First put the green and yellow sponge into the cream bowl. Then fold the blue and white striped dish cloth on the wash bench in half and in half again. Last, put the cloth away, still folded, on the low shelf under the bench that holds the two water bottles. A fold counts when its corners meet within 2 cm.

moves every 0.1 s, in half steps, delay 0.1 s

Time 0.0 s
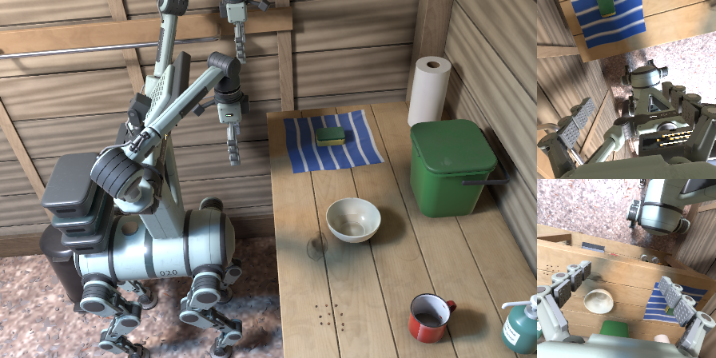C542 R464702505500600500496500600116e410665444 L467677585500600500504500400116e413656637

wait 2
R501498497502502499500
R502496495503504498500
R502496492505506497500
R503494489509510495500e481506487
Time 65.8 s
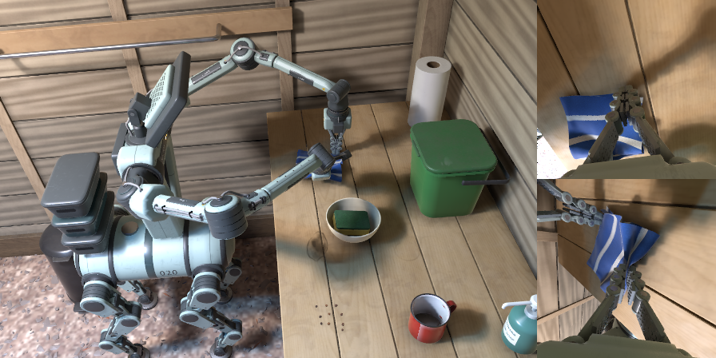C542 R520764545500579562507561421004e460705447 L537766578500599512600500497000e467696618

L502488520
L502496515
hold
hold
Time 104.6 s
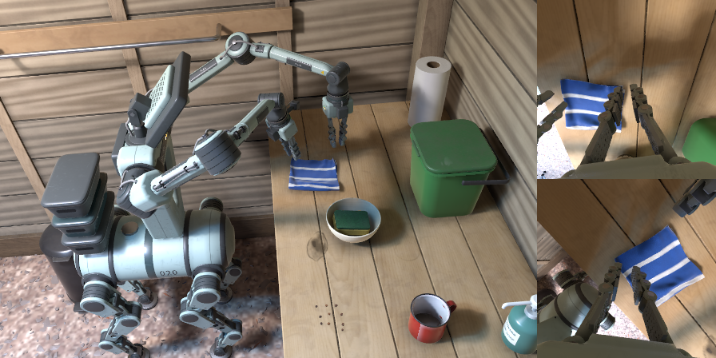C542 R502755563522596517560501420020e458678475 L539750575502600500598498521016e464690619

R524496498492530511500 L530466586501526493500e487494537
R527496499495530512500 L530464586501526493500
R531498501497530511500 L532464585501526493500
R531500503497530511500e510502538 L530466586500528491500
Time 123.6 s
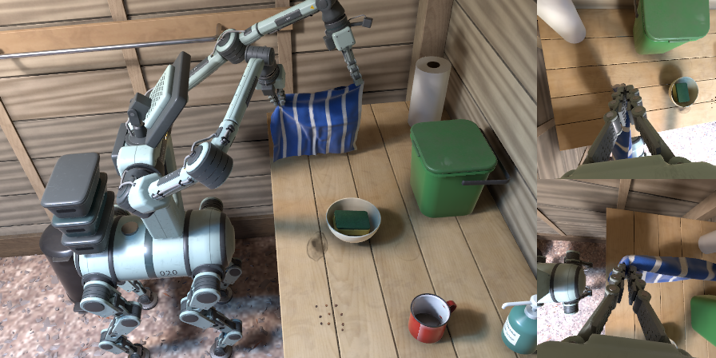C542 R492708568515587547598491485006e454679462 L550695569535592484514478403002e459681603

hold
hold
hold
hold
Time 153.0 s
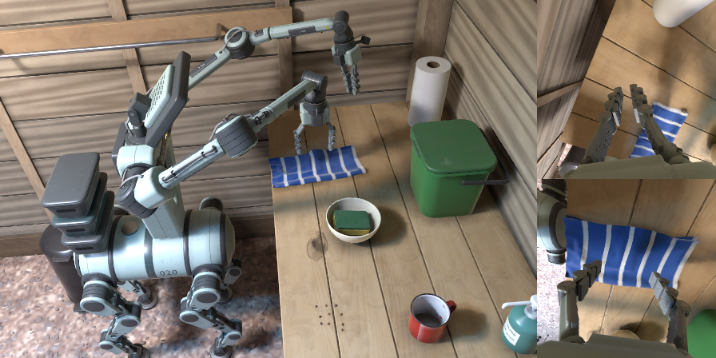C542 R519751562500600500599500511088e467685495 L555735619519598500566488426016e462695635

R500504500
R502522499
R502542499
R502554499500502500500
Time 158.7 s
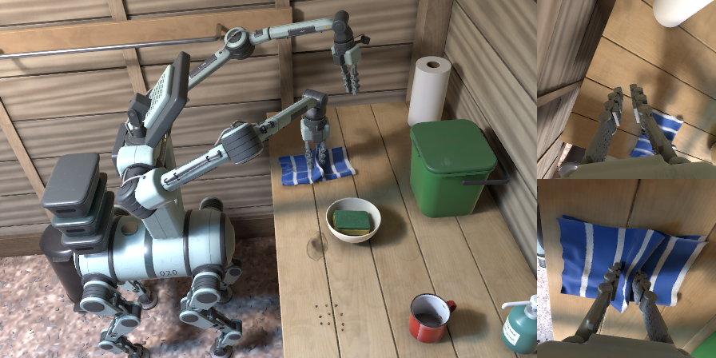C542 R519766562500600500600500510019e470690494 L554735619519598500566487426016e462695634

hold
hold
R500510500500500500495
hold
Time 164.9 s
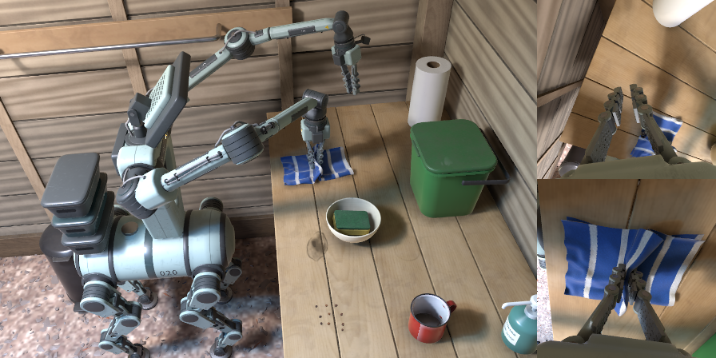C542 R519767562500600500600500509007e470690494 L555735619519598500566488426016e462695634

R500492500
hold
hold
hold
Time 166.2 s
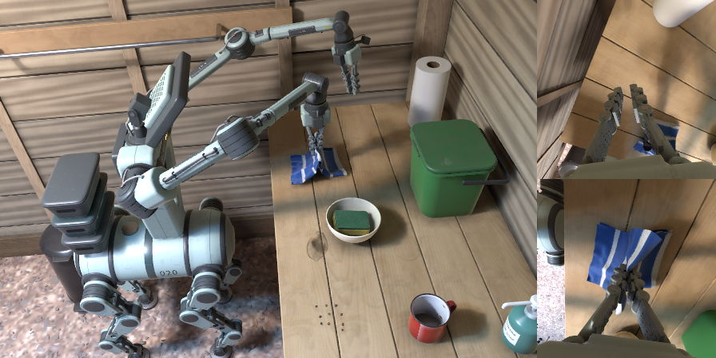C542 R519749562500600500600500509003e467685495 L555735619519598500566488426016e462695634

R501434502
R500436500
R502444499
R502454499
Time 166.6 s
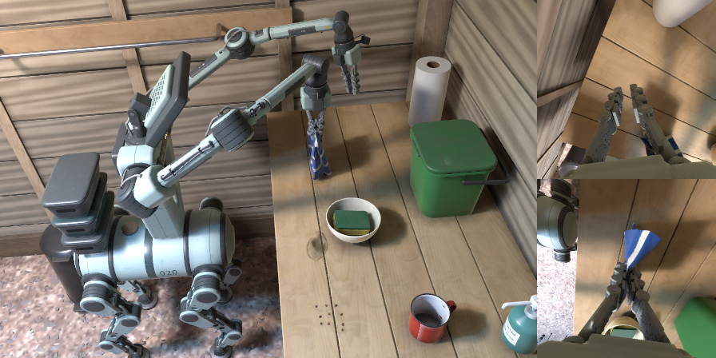C542 R519735562500600500600500509003e464681498 L555735619519598500566488426016e462695634

R500474500
hold
hold
hold
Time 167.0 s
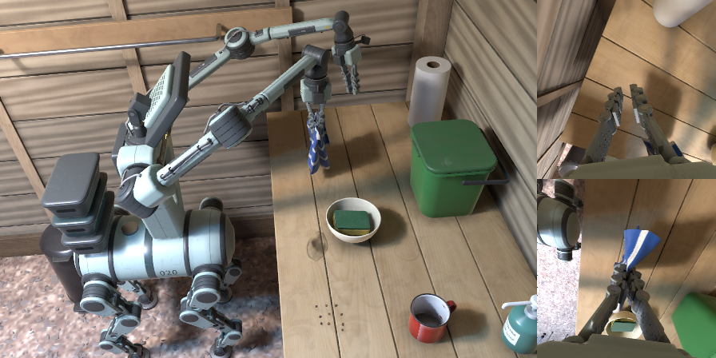C542 R519731562499600500600500509003e463680499 L555735619519598500566488426016e462695634

hold
hold
hold
hold
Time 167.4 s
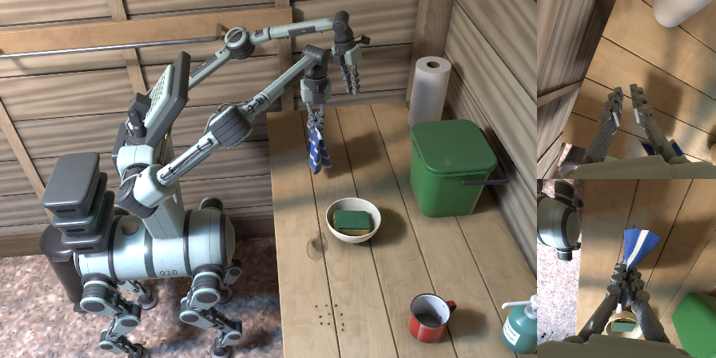C542 R519731562500600500600500509003e463680499 L555735619519598500566488426016e462695634

hold
hold
hold
hold
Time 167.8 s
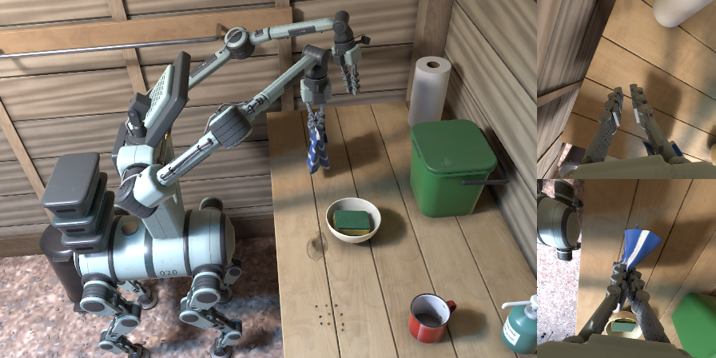C542 R519731562500600500600500509003e463680499 L555735619519598500566488426016e462695634

hold
hold
hold
hold
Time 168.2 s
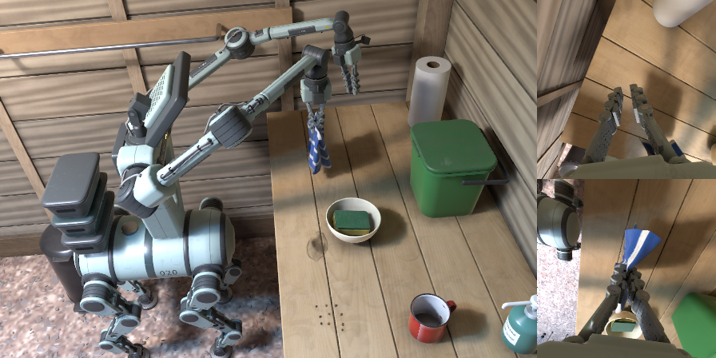C542 R519731562500600500600500509003e463680499 L555735619519598500566488426016e462695634

hold
hold
hold
hold
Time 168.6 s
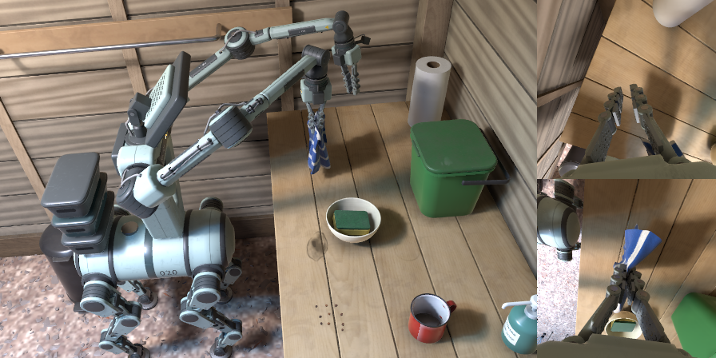C542 R519731562500600500600500509003e463680499 L555735619519598500566488426016e462695634

hold
hold
hold
hold
hold
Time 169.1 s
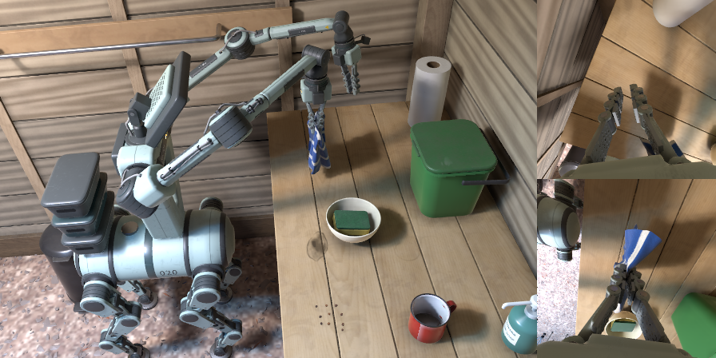C542 R519731562500600500600500509003e463680499 L555735619519598500566488426016e462695634

hold
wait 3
R484518500500500496500
R469538499501500493500
R460544497500500491500
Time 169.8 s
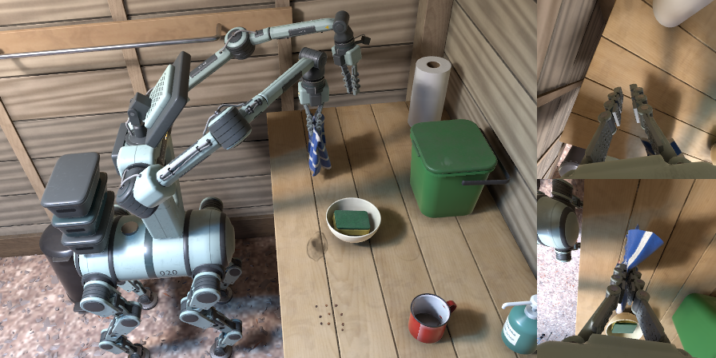C542 R516736562503600500600497509003e462679494 L555735620519598500566487426016e462695634

R455544498501500490500e478478462
R451540498502500487500
R450538496501500486500
R450538496502500483500
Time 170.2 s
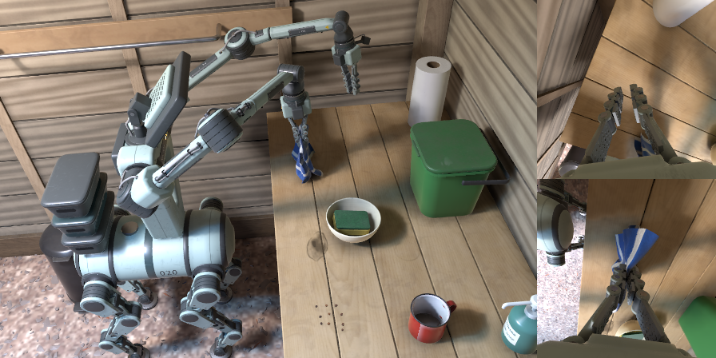C542 R507744561512599501599488509003e459675488 L555735619519598500566488426016e462695634

R450538496502500483500
R450540496502500483500
R453542499502500483500
R460538497502500483500
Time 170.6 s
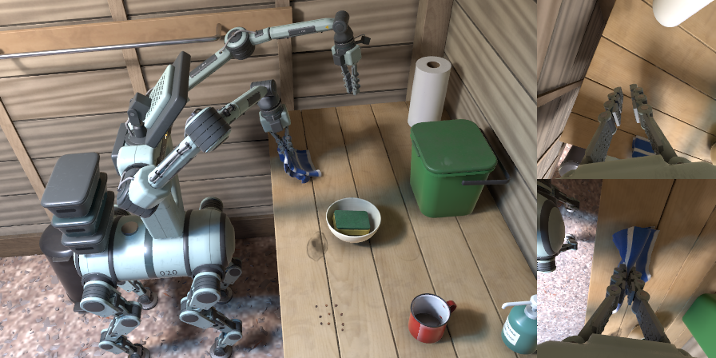C542 R495753561526597502596474509003e453670483 L555735619519598500566488426016e462695634

R464536497502500483500e470474512
R467534498502498483500
R472530500501498486500
R486518499 L500500500
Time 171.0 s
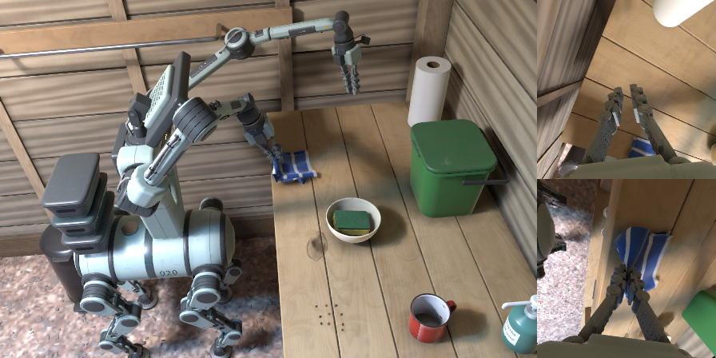C542 R488761560539592504592461509003e446664485 L555735620519598500566488426016e462695634

hold
R500500500
hold
hold
R509478500500500504500
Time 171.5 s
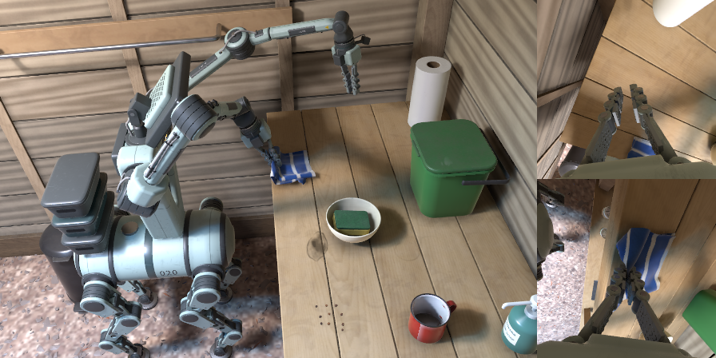C542 R486763560540592504591460509003e445663487 L554735620519598500566488426016e462695634

R517454502499500510500
R524442502499500514500
R529438502497500515500
R535436501497500515500
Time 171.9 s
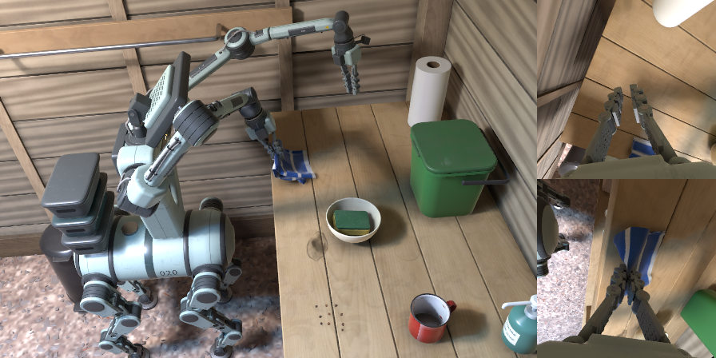C542 R490754560533594503594466510003e447665482 L555735619519598500566487426016e462695634

R542438502499500514500e512510505
R552444503500502512500
R562448504499500510500
R571460504498500508500
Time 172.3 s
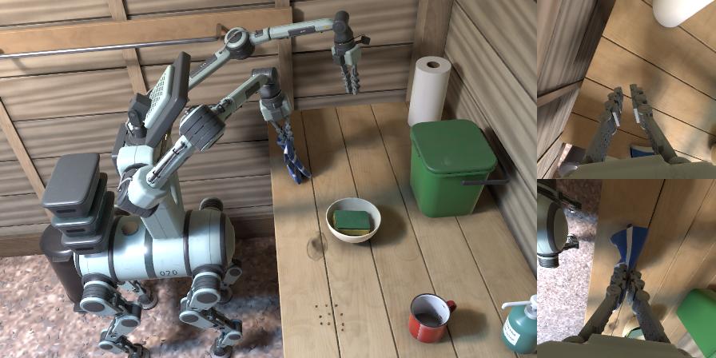C542 R501739561521598502597479509003e452669484 L554735620519598500566487426016e462695634

R576474505498500505500
R581490505500500500500
R583502504500500496500
R584506503e526526538
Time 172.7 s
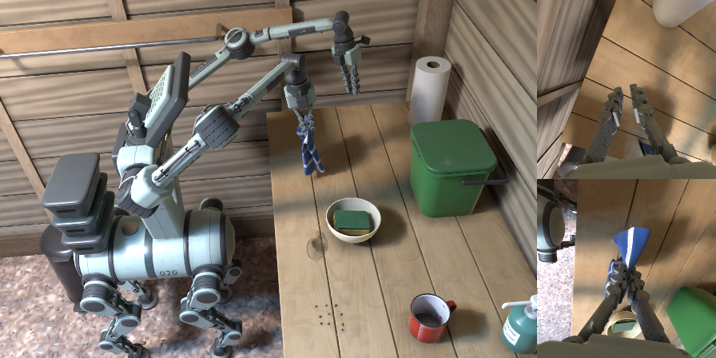C542 R516734562516599502598483510003e458674490 L555735620519598500566487426016e462695634

R582510502501500493500e524526539
R561516502
R533522502501500493500
R498526501
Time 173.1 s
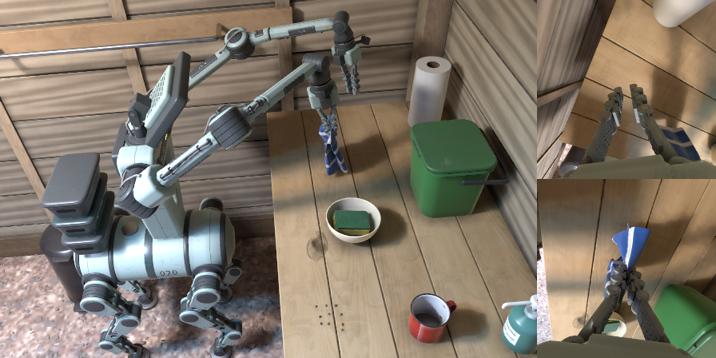C542 R533737562519598502598480510003e464681498 L555735620519598500566488426016e462695634

R468528500500500496500
R452528497
R450526496502502499500
R448526497
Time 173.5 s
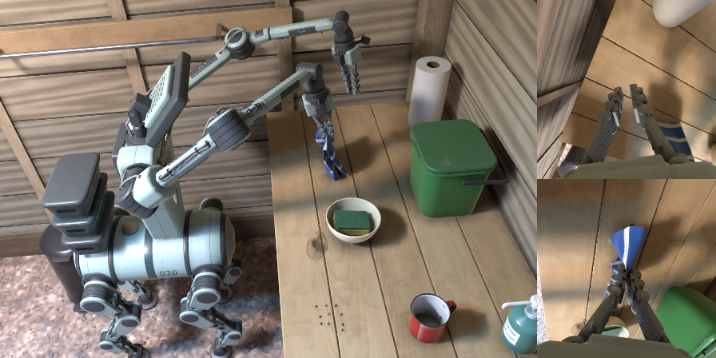C542 R526743562523597502597477510003e461678492 L555735620519598500566487426016e462695634

R448524497500500500500
R448526497499500498500e481480483
R451528498499500498500e483482486
R453530499501500497500e486486487
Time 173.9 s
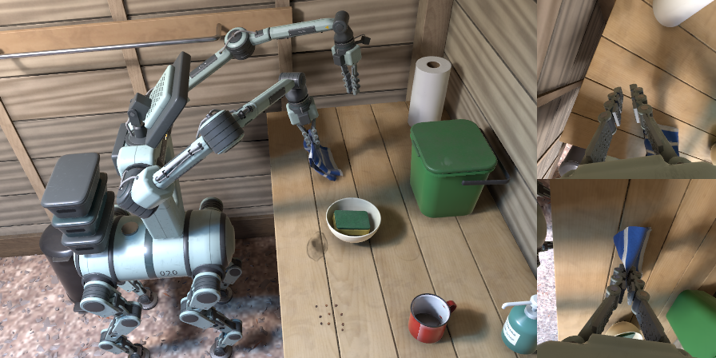C542 R516748562524597502597476509003e458675488 L555735619519598500566488426016e462695634

R455530498e487488489
R457530497501500497500
R460530497
R462528498501500497500
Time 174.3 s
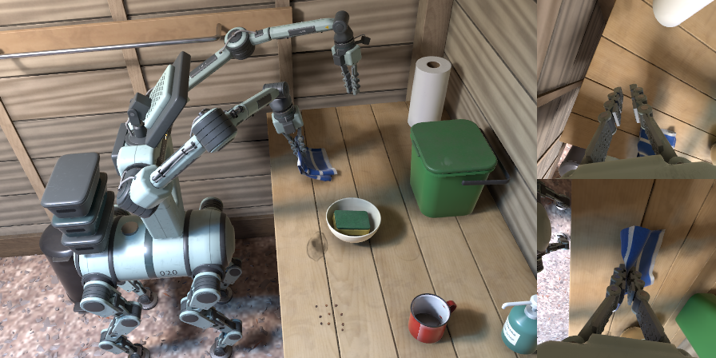C542 R505756561527596503596473509003e455671485 L555735620519598500566488426016e462695634

R467526498500500496500
R469522497
R471520498501498497500
R482514501
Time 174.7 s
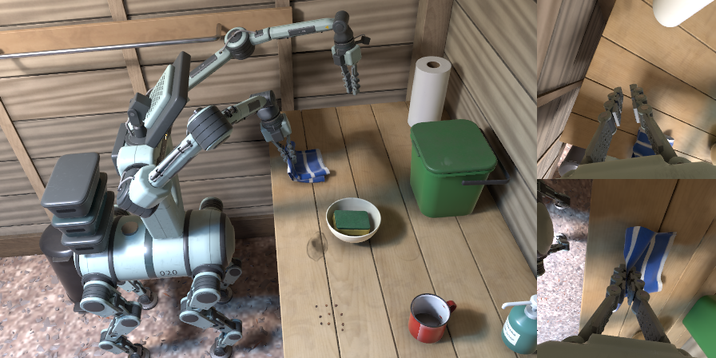C542 R498761561530595503595470509003e453670485 L554735620519598500566487426016e462695634

R496504500500500500500
R500500500
hold
hold
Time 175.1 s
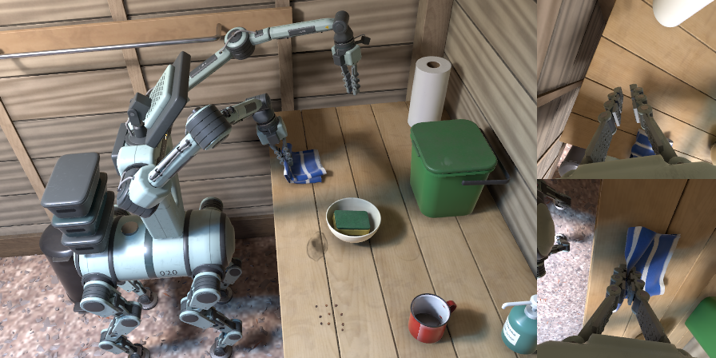C542 R496763561530595503595470509003e453670485 L555735619519598500566488426016e462695634

R498500501500500491500 L492502477504504503518
R496502500501500481500 L482506451510508506500
R495504498501500474500e460464523 L474506425514514508500
R492504498503500469500 L469506412516518507500
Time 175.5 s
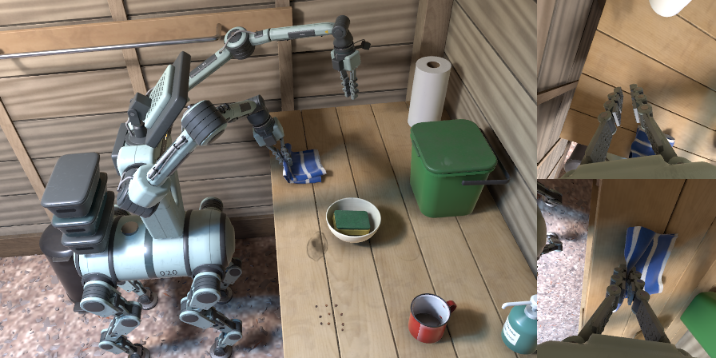C542 R495763561539592503591461509003e450667486 L552736612516599505563493423016e462694633

R492504498504500466500e464470529 L466508407517518509500e503478452
R490504499504500466500e483486523 L464508403518518511500
R492506498503500469500e497496523 L466512402518520511500
R493506499504500470500e505504525 L468516406515520510500
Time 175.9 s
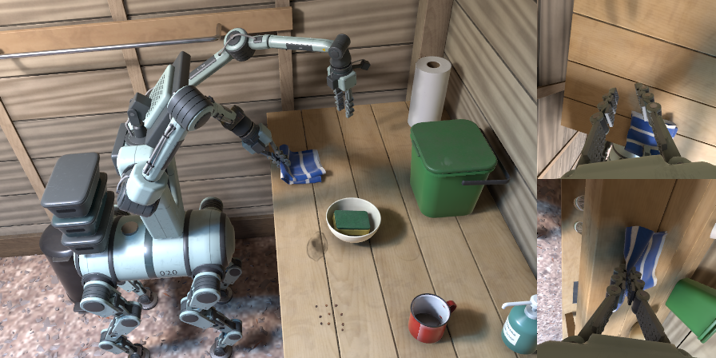C542 R493764560564577506576436508003e443661494 L543738588510598517549510413034e463689619

R494502501502500476500 L466518407515518510500
R494502501502500483500 L466522407518520511500
L467528408518520511500
R500500500501500497500 L465532409518520511500
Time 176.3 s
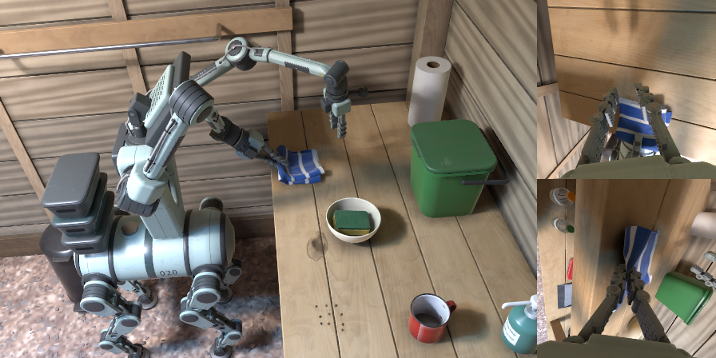C542 R492765560573568507567426507003e443661498 L536742570506596528536524410034e465690607

L466536411518520511500
L469536416517520509500
L474532434514516508500
L482522455510510506500
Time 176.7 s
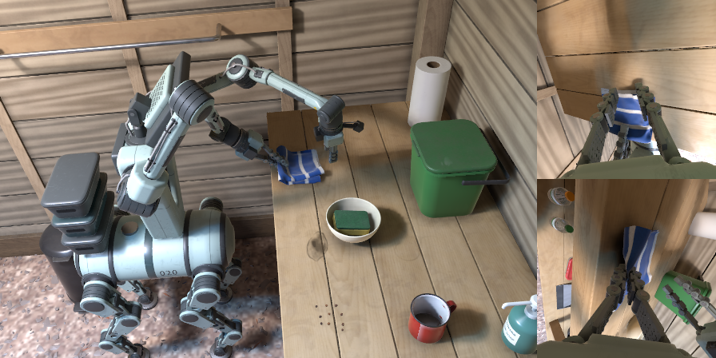C542 R492765560574567507567426507003e443661499 L529750551504592540520538410034e466695588

L492510477
L498504492500502500500
hold
hold
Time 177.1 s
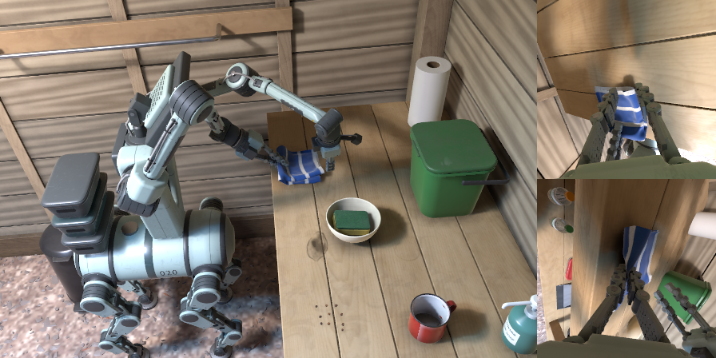C542 R492765560574567507567426507003e443661498 L527752546504590542516541410034e466698582

hold
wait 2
L489520501499496498496
L480538502500492496500
L482540505501494497500
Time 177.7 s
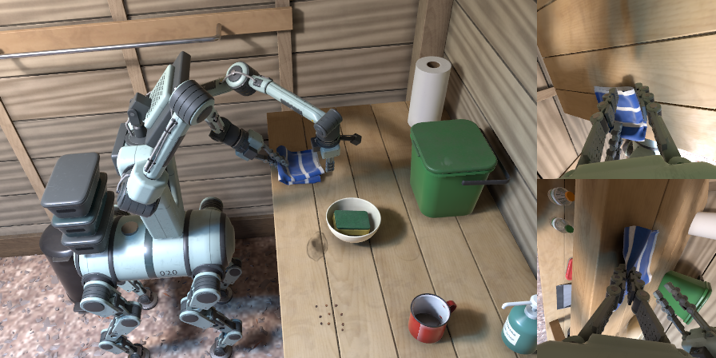C542 R492765560574567507567426507003e443661498 L526755546504591542518541411034e467697585

L490534506500496500500e502500512
L496528509
L499524510
L499516507
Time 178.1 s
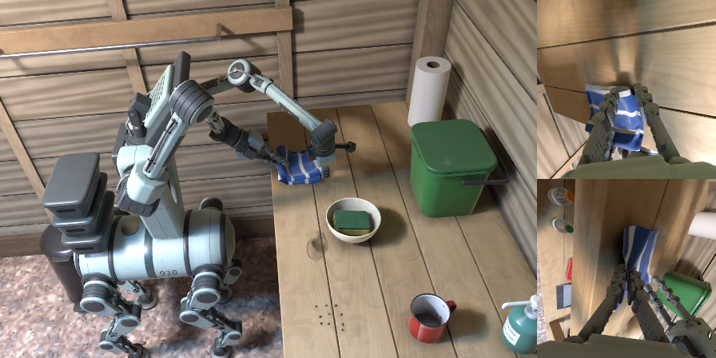C542 R492765560574567507567426507003e443661498 L524762548504590543521541411030e468698587

hold
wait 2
L500500500500500500492
L501500502500500500484
L499500503
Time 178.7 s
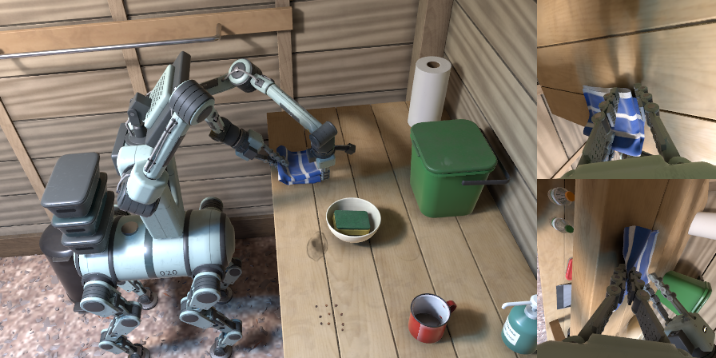C542 R492765560574567507567426507003e443661498 L524764549504590542521541411030e468698588

L499500503500500500470
L499500503
L499502503
L499502503
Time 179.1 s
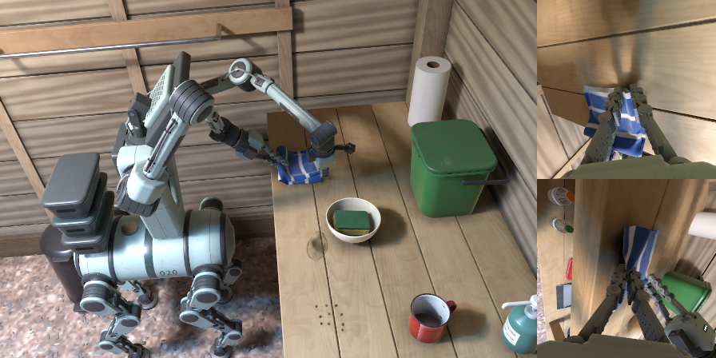C542 R492765560574567507567426507003e443661498 L524764549504590542521541411009e468698588

hold
hold
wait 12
R503498501500500500511
hold
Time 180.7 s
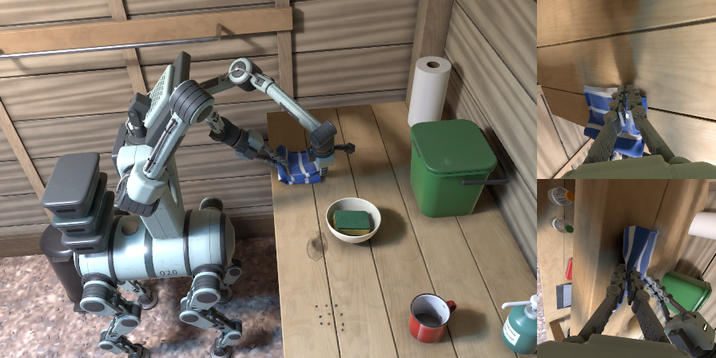C542 R492765560574567507567426507003e443661498 L524764550504590542521541411002e468698589

R504496500
R504494500 L500498500
L499494494500504500500
L499492489500508500500
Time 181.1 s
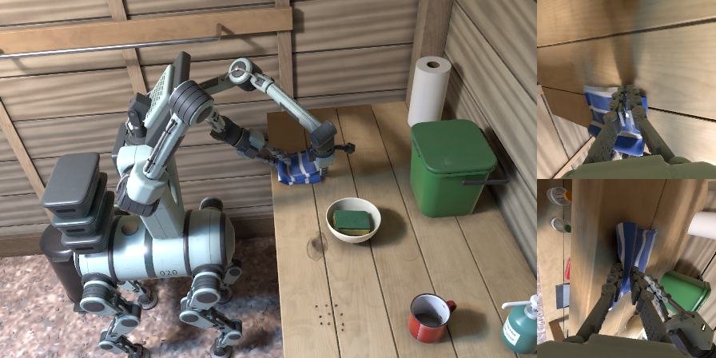C542 R493764560574567507567426507014e443661498 L524763549504591542520541411002e468697589

L497492486500510500500
L495494487500510500500
L495496487499508498500
L495498487500508500500
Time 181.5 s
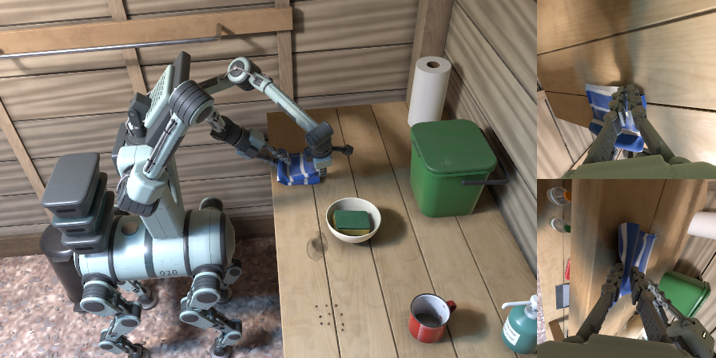C542 R493764560574567507567426507014e443661498 L523762546507591542514541410002e467696588

L495500487500508500500
L495500487500510500500
L495500487500510500500
L495500487500508500500
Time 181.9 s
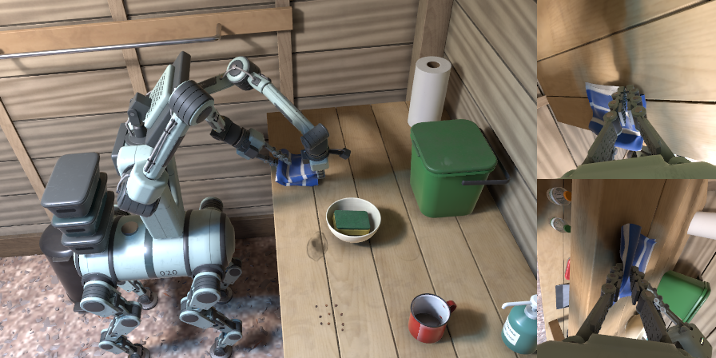C542 R493764560574567507567426507014e443661498 L522762544510590541508541409002e466696587

L498500492
hold
L500500500
hold
L500498500
L500486504
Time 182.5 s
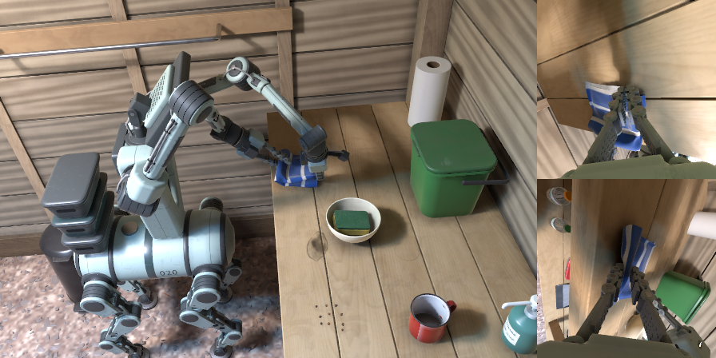C542 R493764560574567507567426507014e443661498 L521762542511590541506541409002e466695586

L498476508
L495472512
L496472514
L495472516
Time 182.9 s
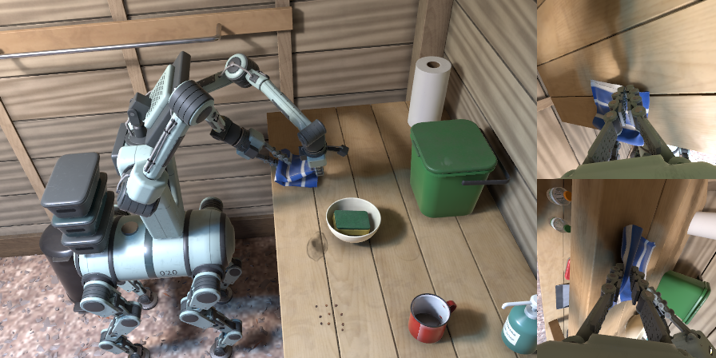C542 R493764560574567507567426507014e443661498 L521758544512590541506541409002e465693588

L494472517
L494474517
L494480515
L498488508
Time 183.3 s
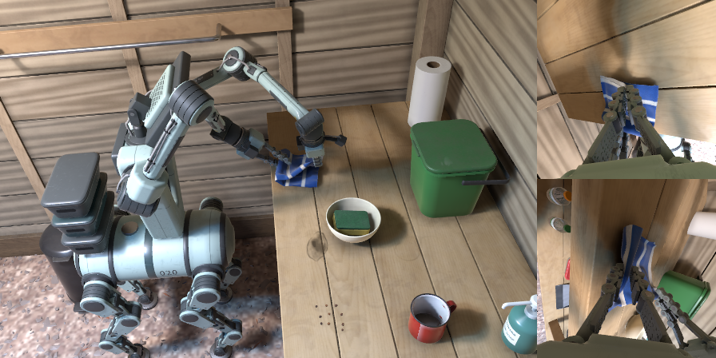C542 R493764560574567507567426507014e443661498 L519751548511590541506541409002e464689592

hold
hold
hold
L497498495
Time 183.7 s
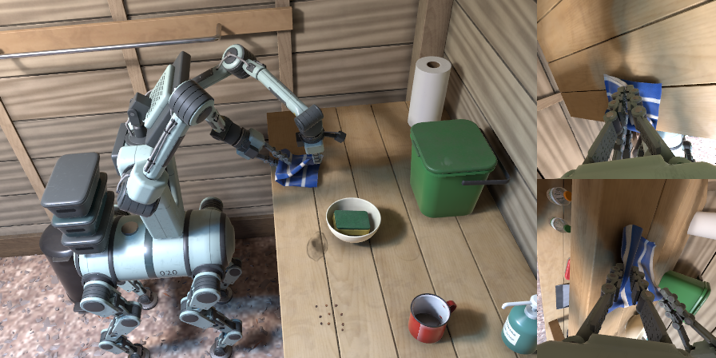C542 R493764560574567507567426507014e443661498 L519750549511590541506541409002e464689593

L496496489
L495496487
L495498487
L496496484
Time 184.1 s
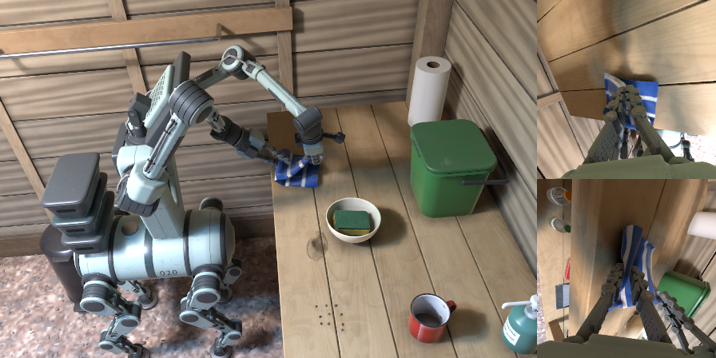C542 R493764560574567507567426507014e443661498 L518749546511590541506541409002e463689592

L496496484e494496485
hold
hold
hold
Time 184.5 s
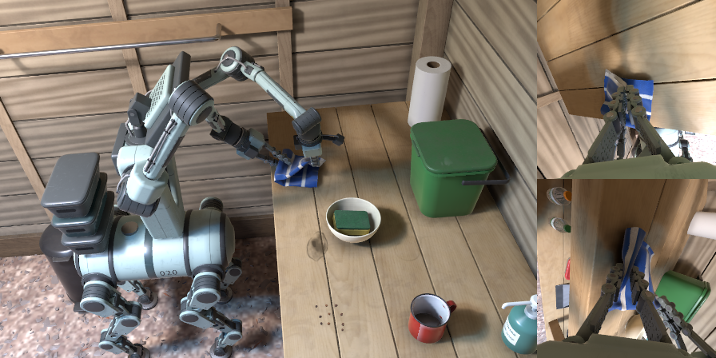C542 R493764560574567507567426507014e443661498 L517749544511590541506541409002e463688589

L500510496500502500500
L499520489500506500500
L499524487500506500500
L500524488500506500500
